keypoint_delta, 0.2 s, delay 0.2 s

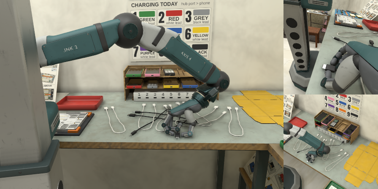R 107 361 701, -17 85 -50, -95 0 32, 11, tips 18 29 106, 18 64 107, 7 44 74. Base. Camera 1178, -1 29 96, 100 3 0

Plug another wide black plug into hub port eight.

R500501501496500501504500499t499504500i500497500m500500500 B500500500
